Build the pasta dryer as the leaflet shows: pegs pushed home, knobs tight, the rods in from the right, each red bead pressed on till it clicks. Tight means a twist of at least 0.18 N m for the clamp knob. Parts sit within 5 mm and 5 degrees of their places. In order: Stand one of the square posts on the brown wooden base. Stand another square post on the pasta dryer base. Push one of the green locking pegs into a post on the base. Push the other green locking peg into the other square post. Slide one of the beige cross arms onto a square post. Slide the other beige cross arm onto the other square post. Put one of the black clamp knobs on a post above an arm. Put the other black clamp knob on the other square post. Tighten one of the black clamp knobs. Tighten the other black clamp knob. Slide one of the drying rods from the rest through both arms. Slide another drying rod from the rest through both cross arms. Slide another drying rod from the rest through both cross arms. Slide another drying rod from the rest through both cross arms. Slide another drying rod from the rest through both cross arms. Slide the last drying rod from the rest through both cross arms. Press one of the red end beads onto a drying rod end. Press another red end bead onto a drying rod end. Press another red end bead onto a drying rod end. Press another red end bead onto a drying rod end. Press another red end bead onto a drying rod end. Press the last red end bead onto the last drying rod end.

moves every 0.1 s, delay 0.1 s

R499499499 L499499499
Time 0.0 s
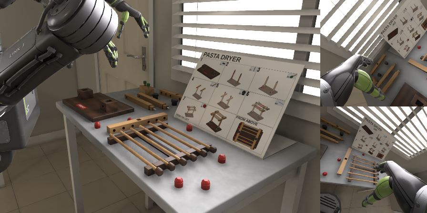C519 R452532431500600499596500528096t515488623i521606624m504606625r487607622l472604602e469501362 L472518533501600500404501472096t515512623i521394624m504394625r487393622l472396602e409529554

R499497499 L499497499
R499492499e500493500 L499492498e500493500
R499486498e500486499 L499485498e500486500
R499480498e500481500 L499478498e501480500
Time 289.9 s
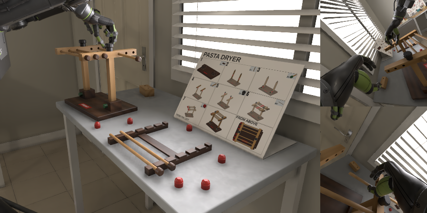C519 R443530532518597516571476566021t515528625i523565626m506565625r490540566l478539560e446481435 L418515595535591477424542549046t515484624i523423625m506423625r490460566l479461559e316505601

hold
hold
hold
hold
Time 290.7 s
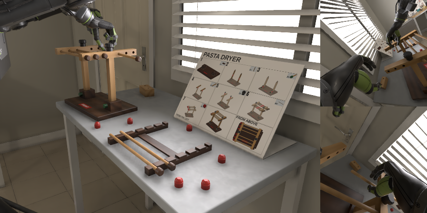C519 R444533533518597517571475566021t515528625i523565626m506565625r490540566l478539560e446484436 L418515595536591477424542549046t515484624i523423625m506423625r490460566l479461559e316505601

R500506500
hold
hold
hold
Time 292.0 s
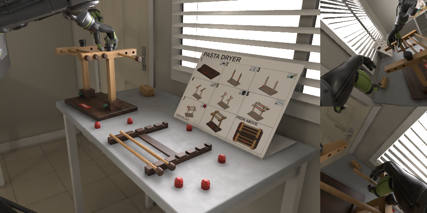C519 R444535533518597517571475566017t515531625i522564626m505563625r490540566l478539560e446485437 L418515595536591477424542549046t515484624i523423625m506423625r490460566l479461559e316505601

Rt500505500i499498500m499497500
Rt500505500i499497500m499496499
Rt501506500i500497500m499496499
Ri500496500m500496499
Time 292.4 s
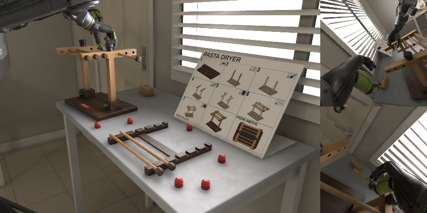C519 R444535533518597517571475566008t515536625i521561626m504559625r490540566l478539560e446485437 L418515595536591477424542549046t515484624i523423625m506423625r490460566l479461559e316505601

Rt500505499i500496499m500496499
Rt500506498i499495498
Rt499507498i499495498
Rt499507498i499495498m500497499
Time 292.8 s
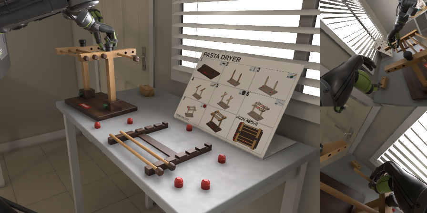C519 R444535533518597517571475566006t515537625i521558625m504558625r490540566l478539560e446485437 L418515595536591477424542549046t515484624i523423625m506423625r490460566l479461559e316505601

Rt499509498
Rt499509497
hold
hold
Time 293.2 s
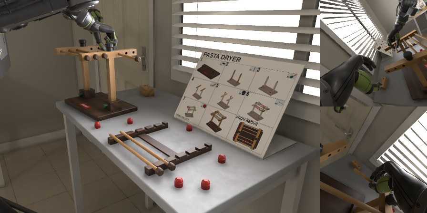C519 R444535533518597517571475566005t514538625i521558625m504558625r490540566l478539560e446485437 L418515595536591477424542549046t515484624i523423625m506423625r490460566l479461559e316505601

R495499503500500499500
R490499509499500499500
R485499515499501499500
R482499518499501499500e490494527
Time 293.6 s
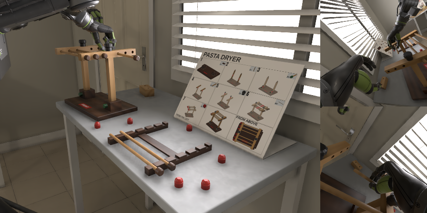C519 R440535537519597516571475565006t513537625i521558625m504558625r490540566l478539560e445485443 L418515595535591477424542549046t515484624i523423625m506423625r490460566l479461559e316505601

R481500519499500499500
R482500517499500498500
R485500513499501499500
R489499509
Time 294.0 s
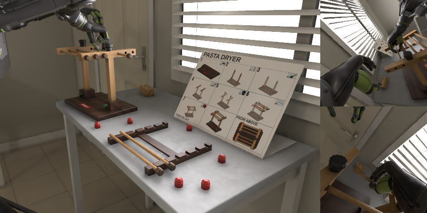C519 R433536545521597514571475565006t513538625i521558625m504558625r490540566l478539560e440483453 L418515595536591477424543549046t515484624i523423625m506423625r490460566l479461559e316505601

R494499504
hold
hold
R497499501
R494499504500500499500e498507509
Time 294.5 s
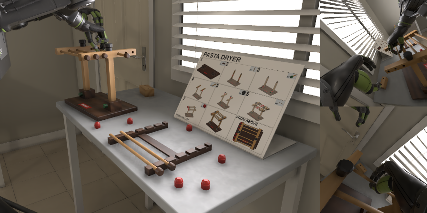C519 R432536547521597514572475565006t513538625i521558625m504558625r490540566l478539560e439483456 L418515595536591477424542549046t515484624i523423625m506423625r490460566l479461559e316505601

R493499505e498510510
R493500505e498511510
R492499507e498513511
R491499509e496516515
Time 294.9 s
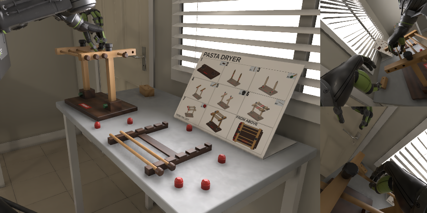C519 R429536550522597513571475565006t513538625i521558625m504558625r490540566l478539560e439488460 L418515595536591477424542549046t515484624i523423625m506423625r490460566l479461559e316505601

R488499511
R487499512
R487499511
R489499509
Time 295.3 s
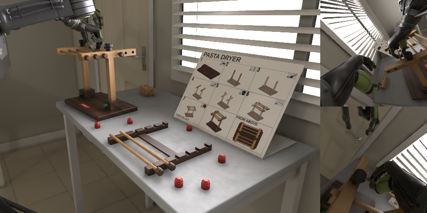C519 R424536555522597513571475565005t513538625i521558625m504558625r490540566l478539560e435491466 L418515595536591477424542549046t515484624i523423625m506423625r490460566l479461559e316505601

R493499504
hold
hold
Rt500501499i500498499m500498499
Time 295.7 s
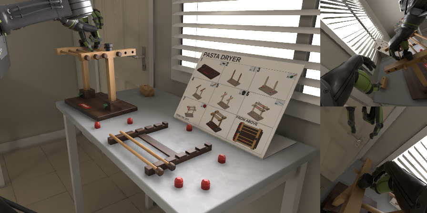C519 R422536557522597513571475565006t513538625i521558625m504558625r490540566l478539560e434491468 L418515595536591477424542549046t515484624i523423625m506423625r490460566l479461559e316505601

R498499500t499500500i500499500m500499500
Rt500498500i500502500m500502500
R498497499t501497500i500505500m500505500
R498489497t502491500i500509500m500508500
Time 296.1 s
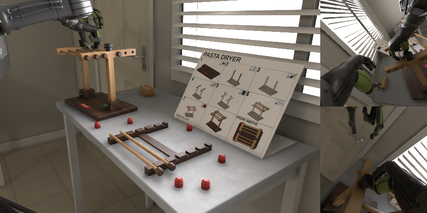C519 R422536557522597513571475565009t512535625i521559625m504560625r490540566l478539560e434491468 L418515595536591477424543549046t515484624i523423625m506423625r490460566l479461559e316505601

R498479493t502493499i502506500m501505500
R503474481500500501500i502502500m502502500
R510473470499501502500t501499500m502500500e511483475
R519478460499501502500i501499500e515481464
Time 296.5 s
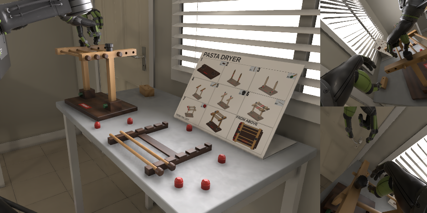C519 R422527553521597513572475565022t515528624i522566625m505566625r490540566l478539560e437485462 L418515595536590477424543549046t515484624i523423625m506423625r490460566l479461559e316505601

R525483453499501502500e519487455
R527486451499501502500e519495452
R527486451499501502500e516499452
R526487452498501503500e513501451
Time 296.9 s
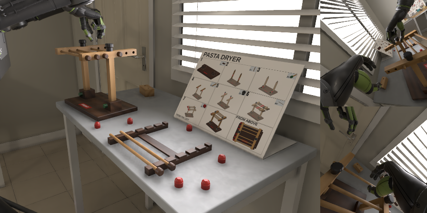C519 R433520533518598512573478564022t515528625i523565625m506565625r490540566l478539560e445482440 L418515595536591477424542549046t515484624i523423625m506423625r490460566l479461559e316505601

R526487452e509501449
R526488451498501502500
R527489450498501502500
R527494450498501503500
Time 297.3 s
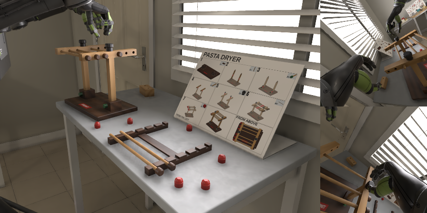C519 R445515512515598510575482564022t515528625i523565625m506565625r490540566l478539560e448484417 L418515595536591477424543549046t515484624i523423625m506423625r490460566l479461559e316505601

R527499450499501503500
R527506451499501502500e493514449
R526512451498501502500e490516452
R524518453498501502500e488520455
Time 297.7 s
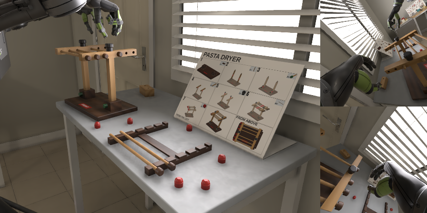C519 R457516491512599508576486563022t515528625i523565625m506565625r490540566l478539560e445490394 L418515595536591477424543549046t515484624i523423625m506423625r490460566l479461559e316505601

R523524455499501502500e485522457
R522530458499501502500e483521461
R521534460499501502500
R519537462499500502500
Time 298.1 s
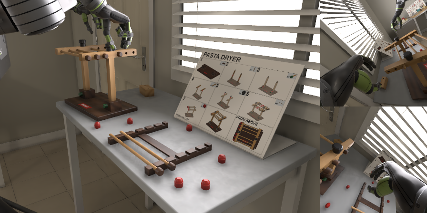C519 R467528473509599506577489562022t515528625i523565625m506565625r490540566l478539560e437500377 L418515595536591477424543549046t515484624i523423625m506423625r490460566l479461559e316505601

R519539463498500502500
R518539463
R518539464499501501500
R518539464499501502500
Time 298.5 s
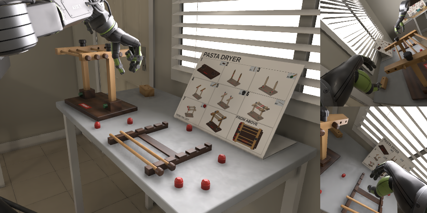C519 R475545457506600504578493562022t515528625i523565625m506565625r490540566l478539560e429507365 L418515595536591477424542549046t515484624i523423625m506423625r490460566l479461559e316505601

R518538464499501502500
R518539464499501502500
R517539465
R517539464499500501500
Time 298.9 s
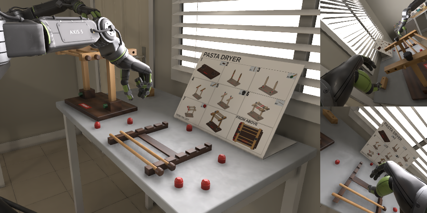C519 R483562442503600503579496561022t515528625i523565625m506565625r490540566l478539560e422511359 L418515595536591477424542549046t515484624i523423625m506423625r490460566l479461559e316505601

R517539464499501502500
R517537466499501502500
R515534469
R512525476499500500500
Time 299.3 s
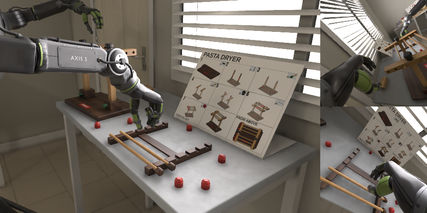C519 R491579427500600502579499561022t515528625i523565625m506565625r490540566l478539560e420514358 L418515595536591477424542549046t515484624i523423625m506423625r490460566l479461559e316505601

R508517483
R503508492e503499502
R500501498500500500500
hold
